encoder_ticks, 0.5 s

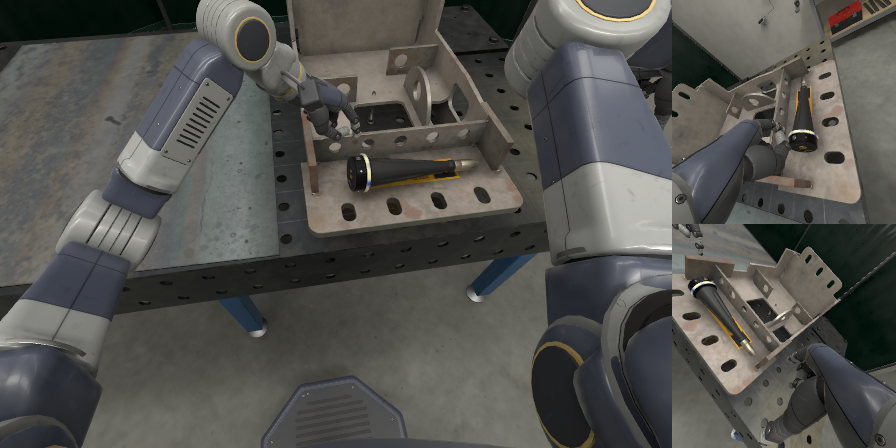R joints 17 108 89 72 -70 -107 -102, 447 -521 322, 0 0 -100, 94 34 0, 72, tips 15 -12 123, 15 106 124, 7 43 74, -10 40 66, -22 39 59. L joints 5 71 -47 78 59 -90 -4, 525 -58 266, -2 3 -100, -50 87 4, 0, tips 33 -78 94, 29 -110 121, 5 -40 64, -10 -38 59, -22 -38 55. Torso joints 642. Head -9 56. Camera 105 -13 641, 55 -8 -83, -15 -99 0
2240,3275,3064,2868,1248,835,884,72,15,-12,123,15,106,124,7,43,74,-10,40,66,-22,39,59,2105,2851,1516,2939,2723,1028,1997,0,33,-78,94,29,-110,121,5,-40,64,-10,-38,59,-22,-38,55,642,1947,2688

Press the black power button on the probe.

2240,3275,3064,2868,1248,835,884,72,15,-12,123,15,106,124,7,43,74,-10,40,66,-21,39,59,2196,2827,1559,3072,2764,1013,2008,0,33,-78,94,29,-109,121,6,-40,64,-10,-38,58,-22,-37,55,642,1947,2688
